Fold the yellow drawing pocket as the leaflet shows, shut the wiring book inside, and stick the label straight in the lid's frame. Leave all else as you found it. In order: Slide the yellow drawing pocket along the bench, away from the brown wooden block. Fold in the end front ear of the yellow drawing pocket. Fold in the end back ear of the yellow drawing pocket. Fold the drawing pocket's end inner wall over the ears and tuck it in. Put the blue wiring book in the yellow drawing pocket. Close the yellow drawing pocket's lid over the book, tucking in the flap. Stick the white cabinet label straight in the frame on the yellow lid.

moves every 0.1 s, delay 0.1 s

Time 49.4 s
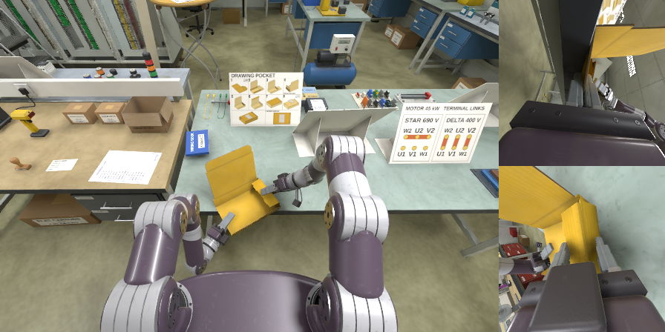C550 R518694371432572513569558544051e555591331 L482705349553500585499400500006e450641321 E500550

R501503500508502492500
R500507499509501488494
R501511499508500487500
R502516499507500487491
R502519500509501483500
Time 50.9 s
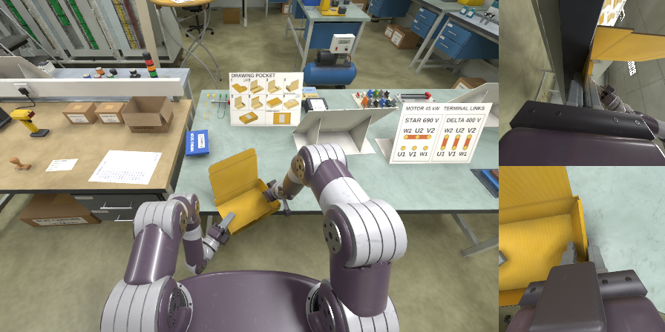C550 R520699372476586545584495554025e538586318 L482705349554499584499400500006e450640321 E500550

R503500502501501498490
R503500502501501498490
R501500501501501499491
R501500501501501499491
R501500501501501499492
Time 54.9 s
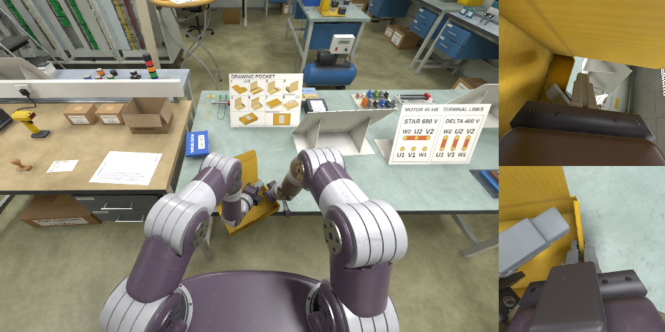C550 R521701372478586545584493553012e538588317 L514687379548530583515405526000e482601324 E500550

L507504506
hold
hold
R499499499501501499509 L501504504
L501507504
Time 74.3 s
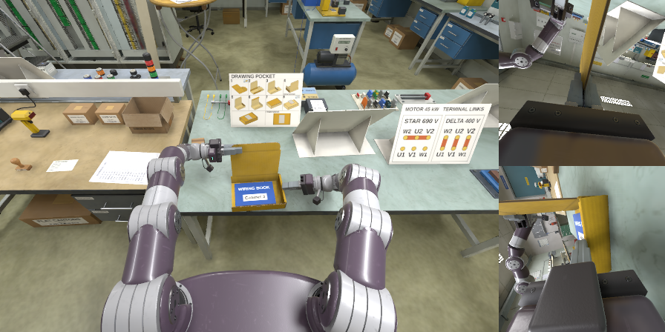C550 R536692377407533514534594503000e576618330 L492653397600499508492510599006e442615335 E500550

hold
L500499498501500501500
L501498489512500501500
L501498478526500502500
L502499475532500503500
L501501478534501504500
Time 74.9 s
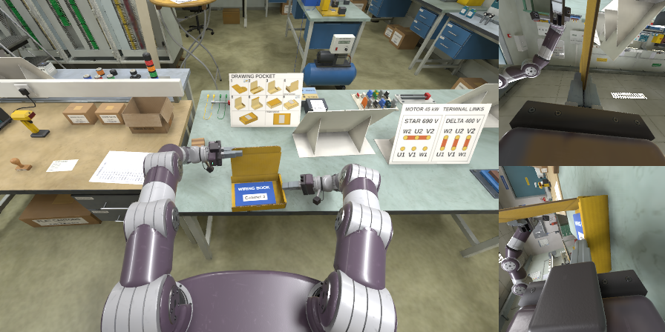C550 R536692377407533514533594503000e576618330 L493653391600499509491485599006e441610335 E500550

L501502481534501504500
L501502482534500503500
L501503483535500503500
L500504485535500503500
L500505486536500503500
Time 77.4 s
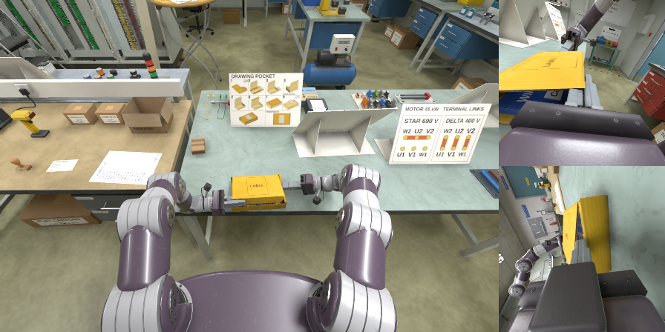C550 R537692377407533514534594503000e576618330 L495689356600501508508496400006e441623327 E500550

R501473494501501497500
R491470493504505493500
R478478490507509488500
R466486488510512483500
R461490486512514479500
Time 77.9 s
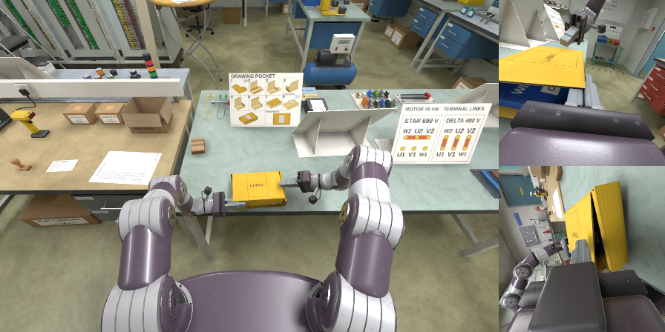C550 R531682374414543526546589506000e573598328 L496691355600500508508501400006e441626326 E500550

R460492485512515478500
R463495484511514479500
R475505486507510485500
R488515489504505492500
R497513494501502497500
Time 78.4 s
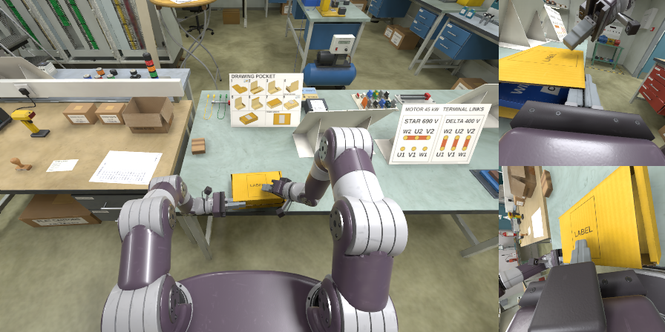C550 R514681367440561552573568506000e551578323 L496690355600500508508501400006e442626327 E500550

R501505498
hold
hold
hold
hold
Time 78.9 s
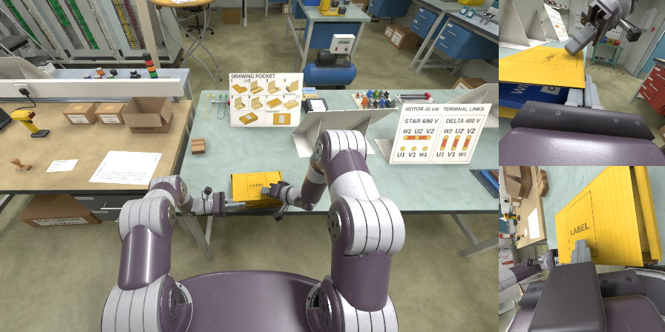C550 R514684366441561553574567506000e548580323 L496691355600500508508501400006e441626327 E500550

R500501499
L500499499501501500523
L500499496
R500500499 L500499493501500500500
L500499494
L498500497
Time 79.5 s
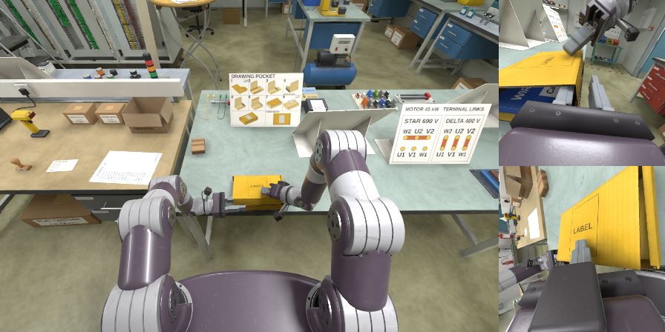C550 R513684366441561553574567506000e548580323 L496691354600500508508501400030e441626327 E500550

L488500498
L477500497
L471499496
L470499497
R501505499 L471499497
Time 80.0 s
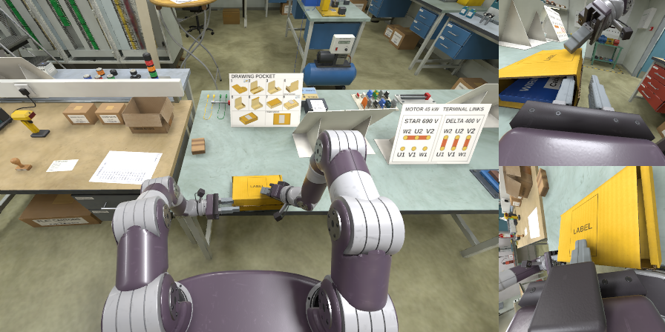C550 R513684366441561553574567506000e548580323 L488691353600500508508501400029e435626325 E500550

R501509498 L473498497
R501511498 L482488498
R501509498 L491477499
R501509499 L496472499
R501510498 L497472499
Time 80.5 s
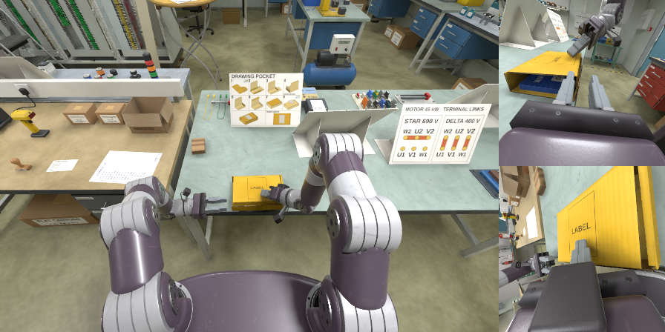C550 R514688365441561553574567506000e549584324 L477686352600500508508501400029e427622323 E500550

R501509499 L497472499
R501508499 L497473499
R501504499 L498483499
R503499499 L500493499
R511488499498498500500
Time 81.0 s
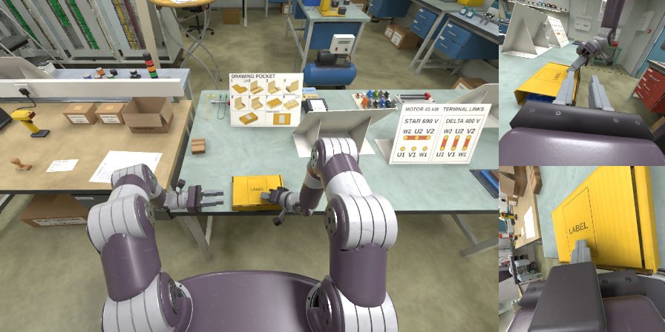C550 R514692365441561553574567506000e548588326 L475674352600500509509501400029e426610323 E500550

R522478500496496501500
R534474503494494502500
R543475506492493502500
R548477509491491502500
R546479510491492502500
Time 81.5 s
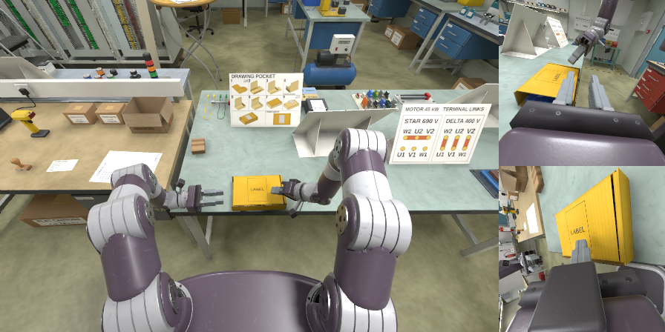C550 R526682367436564543572569506000e561579323 L475673352600500508508501400029e426610323 E500550

R530487506494495501500
R511494501
R501498499500499499500
hold
hold
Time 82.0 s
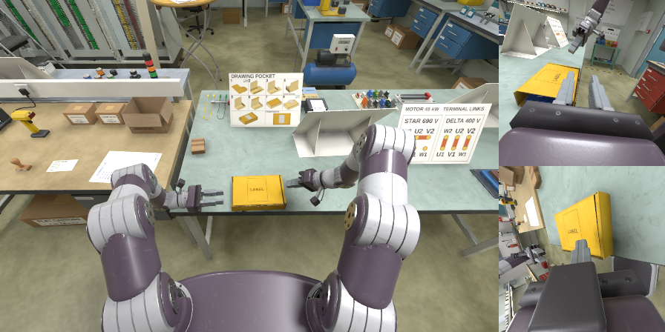C550 R539677369432566533571571506000e569576321 L475673352600500508508501400029e425610322 E500550

hold
hold
R501499498
hold
hold
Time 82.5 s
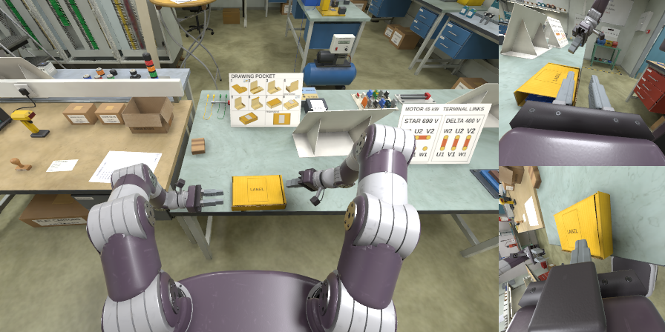C550 R539677369432566533571570506000e569576321 L475673352600500508508501400029e426610323 E500550

hold
R525490524504514496514 L495499512498496506495
R551481547507528493510 L490499525496492512490
R566474551508534492500 L487498531495490515500
R570471544507535492505 L487499531495490516495
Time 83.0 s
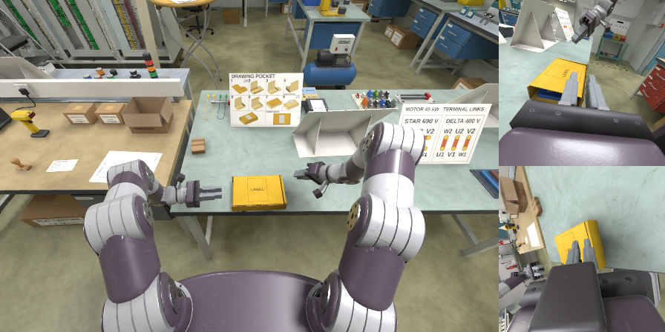C550 R549673379443567548575566495010e571574319 L473673357599508513513499401019e426606322 E500550

R572468534505535493500 L487498530495490516500
R573466525504536495508 L486498530495490516495
R572465515504535497500 L486498530495490515500
R572465506503535499505 L485498531495490515500
R568466498502534501500 L485498531496490516500
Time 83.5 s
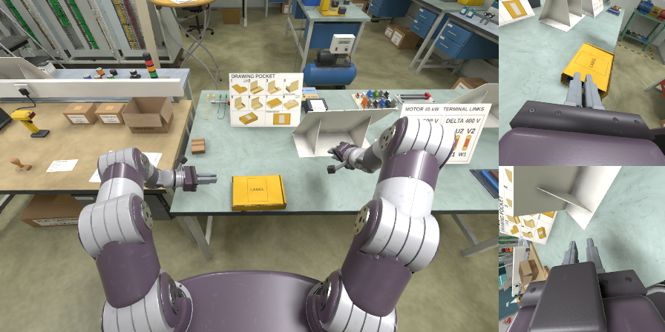C550 R586658396489565575565562456020e574566312 L465673374589537528531496405009e427594322 E500550

R564467492502534503505 L485498530496489516491
R557469485501533506500 L485498529495489516500
R551470480501532508505 L485498527495490515500
R544471477501530510500 L490498517498494510500
R537474476501528511504 L496499506
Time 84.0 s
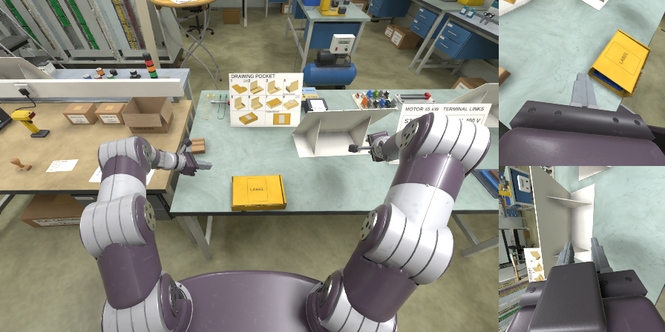C550 R618642391528565571524567430035e575558305 L457673390569562538549499413000e431586323 E500550

R526480480502521510500
R516484486502515508500
R510488488501511507500
R509489489501510507500
R509489488501511508505
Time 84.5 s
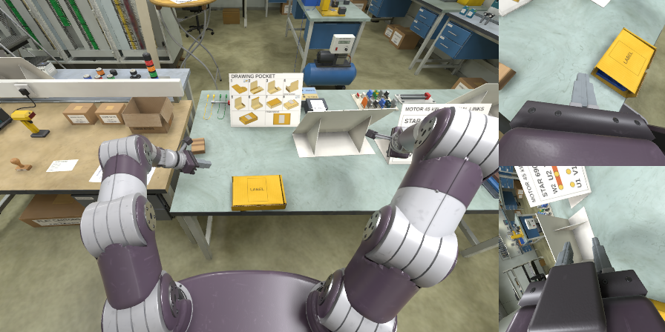C550 R629633382540569561487570429039e576552300 L456672391566564539550500414000e432586323 E500550

R508484484503514513500
R505481481505515516500
R502486487504510511500
hold
hold
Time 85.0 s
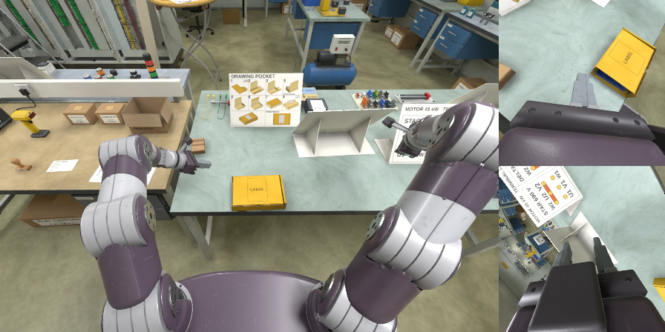C550 R633626375538574556458567439044e575548295 L457672391566564539550500414000e432586323 E500550

hold
R500499499
hold
R500498497500501500500 L499499498
hold
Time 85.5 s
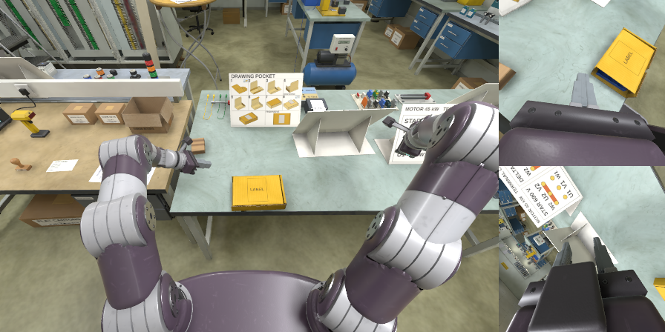C550 R633626375538574555458567439044e575548294 L456673391566564539550500414000e432586323 E500550

hold
R499499499
B501498502
B504492507
B509485514
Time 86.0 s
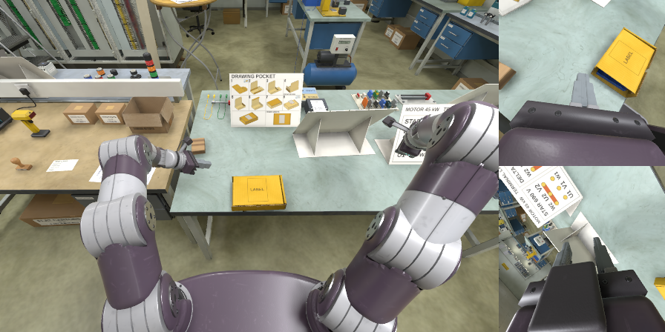C550 R633626375539574555457567439044e575548294 L457673391566564539550500414000e432586323 E500550

B515477520
B519469527
B523462533
B527457539
B531452543
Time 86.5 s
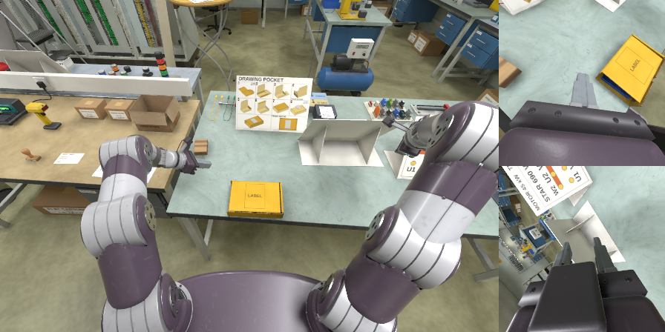C550 R633626375539574555457567439044e574548293 L457673392566564539550500414000e431586323 E500550

B534447548
L500500499499500500500 B536444551
B538441553
B539440554
L500499499 B540439555
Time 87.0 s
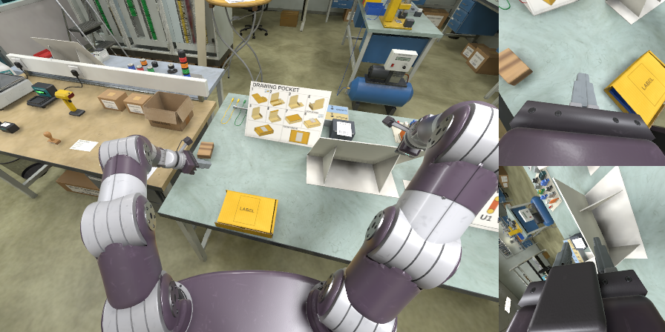C550 R633626375539574555457567439044e573548292 L456673391566564538550500414000e430586323 E500550

B539440554
B537442552
B536444550
B534448547
B530453543
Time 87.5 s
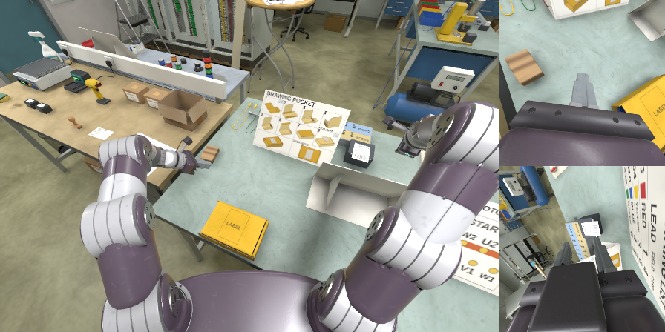C550 R632626375538574555457567439044e575548294 L456673391566564538550500414000e431586323 E500550

B526459538
B522464532
B518471526
B513478519
B509485513
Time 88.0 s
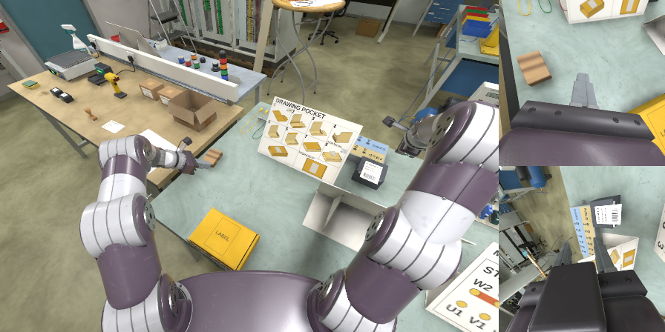C550 R632626375538574555457567439044e573547292 L456673391566564538550500414000e430586322 E500550

hold
hold
hold
hold
hold
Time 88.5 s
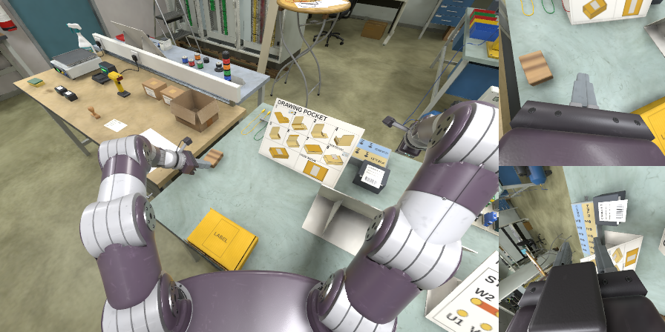C550 R633626375539574555457567439044e575547294 L456673391566564538550500414000e432586323 E500550

hold
hold
hold
hold
R498518499500500500504
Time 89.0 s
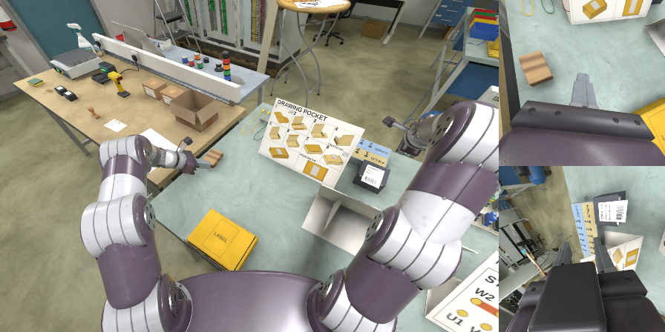C550 R633626375538574555457567439044e575548294 L456673391566564538550500414000e431586323 E500550

R497537500501499500500
R498541500501499499500
R499535499
R498532498
R498536498502499500500
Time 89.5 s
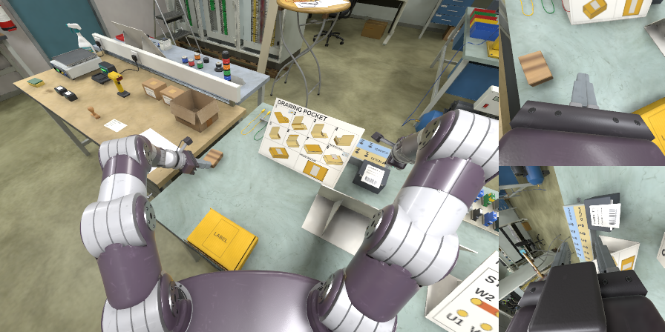C550 R632643375539574555458567439048e578554300 L456673391566564538550500414000e431586322 E500550

R497543498
R496547499502499500500
R497546500
R498541499
R499534498501500499500
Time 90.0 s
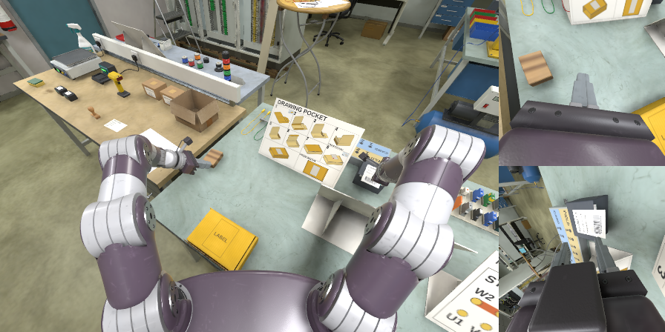C550 R630666376539573557459569440048e584567308 L456673391566564538550500414000e431586323 E500550

R499528498
R499525498
R499516498
Re480533471
Re457568438
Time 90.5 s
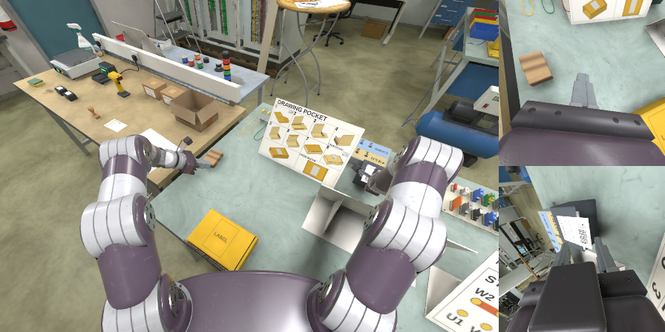C550 R630679376539572558460570441048e587578312 L456673391566564538550500414000e431585322 E500550

Re461558444
Re472544461
Re479542470
Re479541470
Re479541470
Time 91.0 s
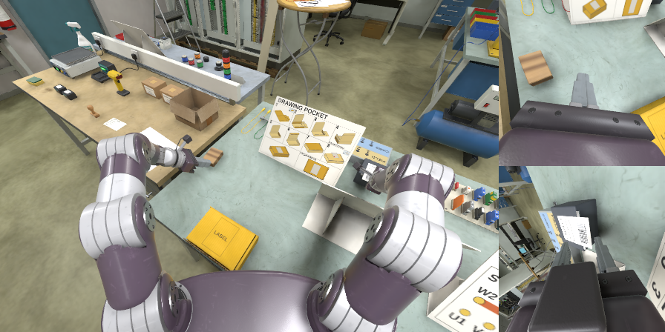C550 R630676376539572558460570441048e582582305 L456670391566564538550500414000e432584322 E500550

Re479540469
hold
hold
R504509504
R507518508
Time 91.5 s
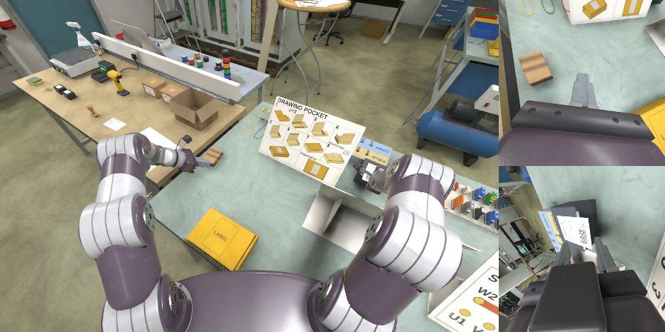C550 R630677376539572558460570441048e582582305 L456670391566564538550500414000e432584322 E500550

R508519509
R507513508500500500494
R505509506
R503506504
R501503502
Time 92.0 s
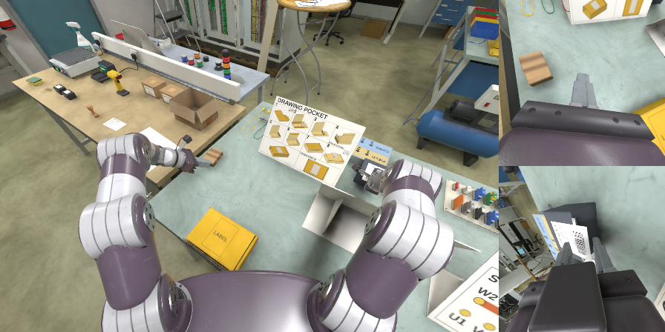C550 R634685380539572557460569440042e584591309 L456670391566564538550500414000e432584322 E500550

R500501500
hold
R500498499500500500487
hold
R500499499
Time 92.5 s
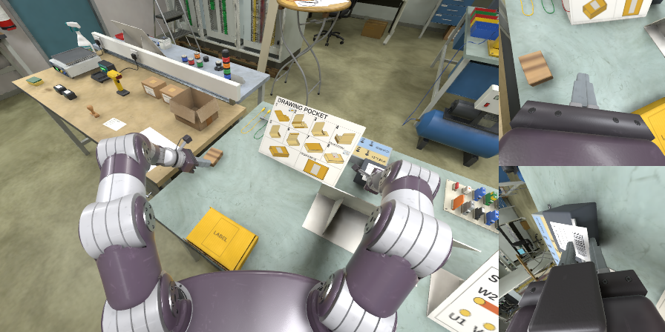C550 R634686381539572557460569440028e585592309 L456670391566564538550500414000e432584322 E500550

hold
R500499499501500500491
R499497498
R499497497500500500490
R498497497
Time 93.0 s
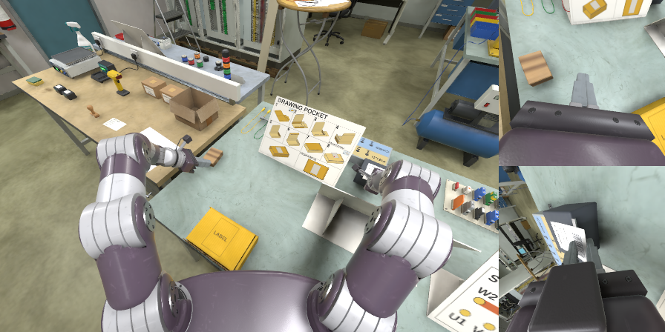C550 R634685381539572558460570441011e585592309 L456670391566564538550500414000e432584322 E500550

R498499497500500500497
R499499498
R499502497499500501503
hold
R499501498499500500495
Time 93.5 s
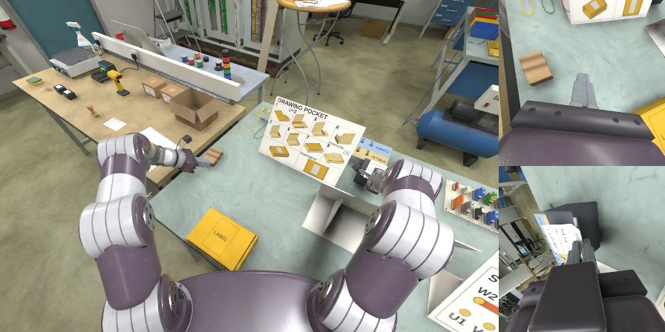C550 R634685380539572558459570441009e585591309 L456670391566564538550500414000e432584322 E500550

R500499499500500500490
R499502498
hold
hold
hold
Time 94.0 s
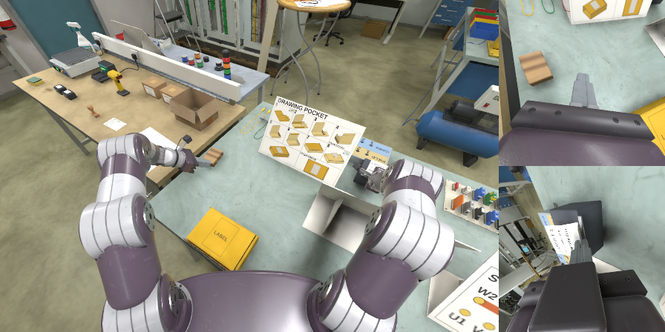C550 R635682381540569560461572443000e585590309 L456670391566564538550500414000e432584322 E500550

hold
hold
R497503495
R497495494
R496483493
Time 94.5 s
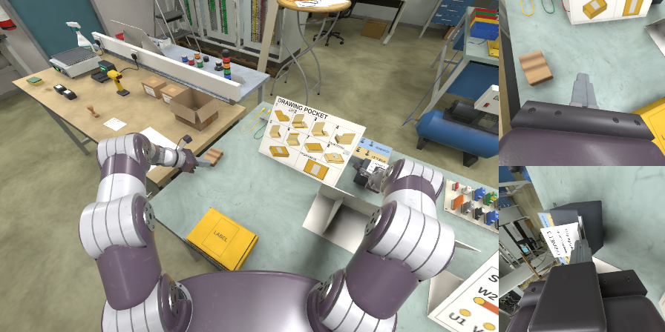C550 R634682381540570559460571442000e584590308 L456670391566564538550500414000e432584322 E500550

R497469495
R497460495500500500500
R497456496
R497454496501500499500
R496453496502500498500
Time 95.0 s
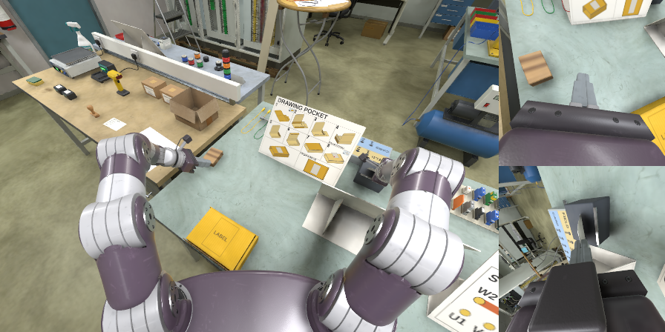C550 R633665378540571558460571442000e581577304 L456670391566564538550500414000e432584322 E500550

R496451495505500497500
R496448494507499495500
R495446492510500493500
R495444491513500492500
R494444490514500491500
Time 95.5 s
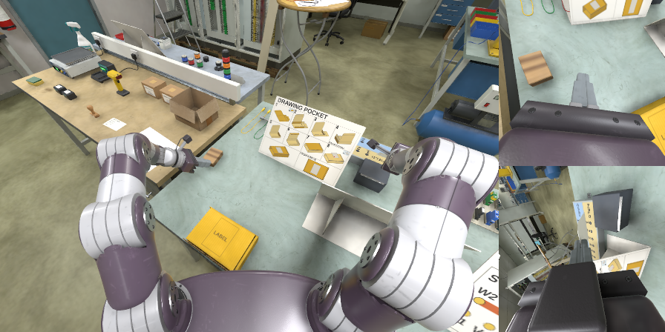C550 R630639375545559567467581451000e574562294 L456670391566564538550499414000e432584322 E500550

R493444490514500490500
R493444490515500489500
R494448491514500490500e486483480 Le500501499
R496466494509500494500
hold
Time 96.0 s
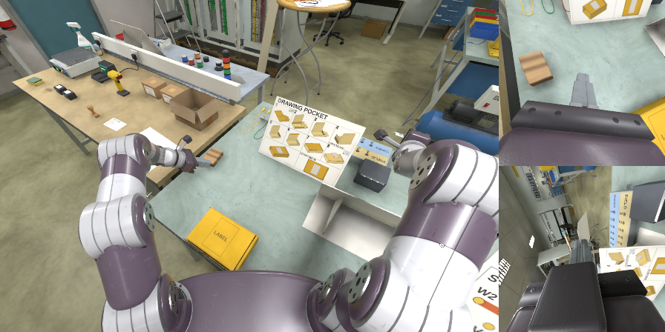C550 R627612371553533578482595473000e565553281 L456671391566564538550500414000e432585322 E500550

hold
hold
hold
hold
B499502498
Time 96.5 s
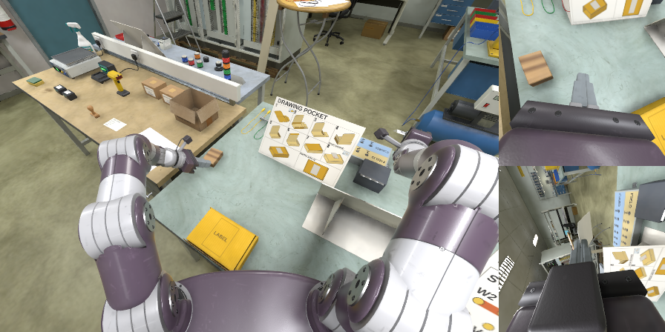C550 R627611371553531579483595474000e564552280 L456671391566564538550500414000e432585322 E500550

B494506494
B488513487
B482521480
B476528473
B471534466
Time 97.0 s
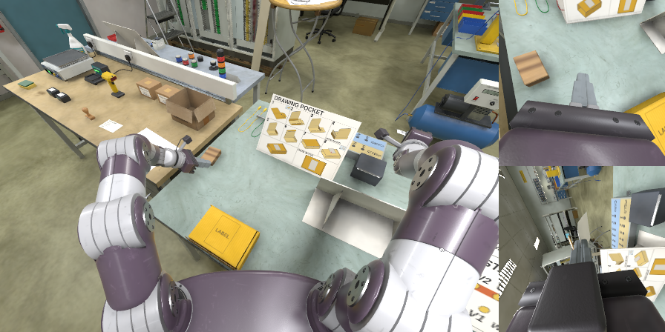C550 R627612370553531579482595474000e562552278 L456671390566565538550500414000e430585321 E500550

B467540460
B463546456
B459550453
B457552450
B455554447
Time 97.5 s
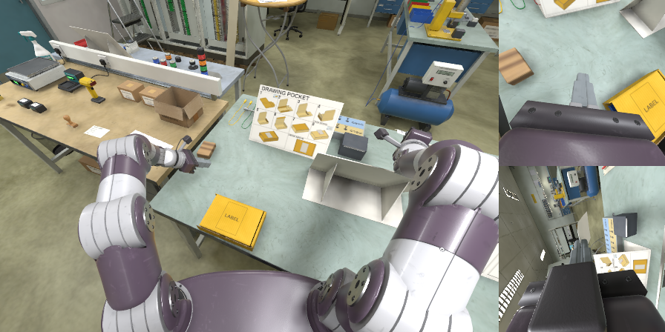C550 R627611371553531579482595474000e565552283 L456671391566564538550500414000e432585323 E500550

B455556446
B455555447
B456554448
B457552449
B460549453
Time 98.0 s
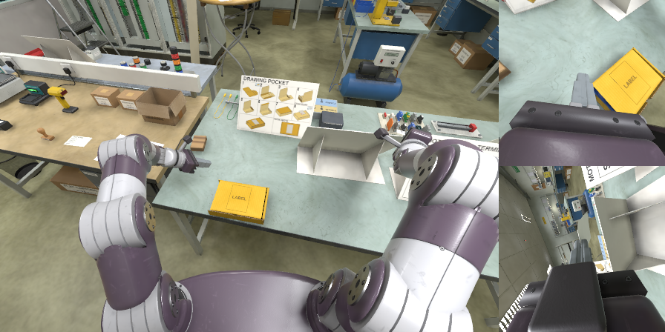C550 R627611371553531579483595474000e566552284 L456671392566564538550500414000e433585324 E500550

B464544457
B468539462
B472533468
B477527474
B483520480
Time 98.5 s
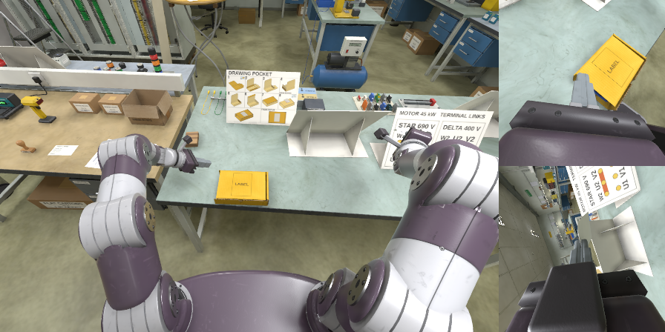C550 R627611371553531579483595474000e566552282 L457671392566564538550500414000e433585323 E500550

R502500500 B490512488
B496505495
hold
hold
hold
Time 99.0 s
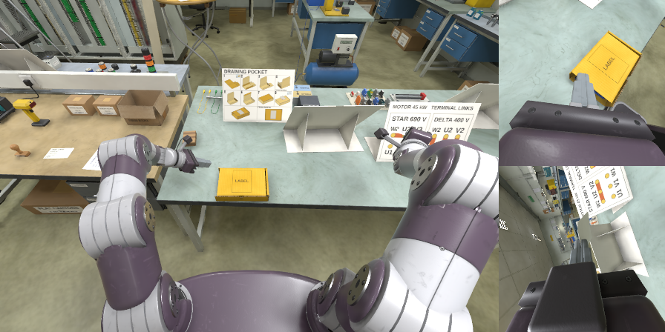C550 R627611371553531579483595474000e564552280 L456671391566564538550499414000e432585322 E500550

hold
hold
hold
hold
hold
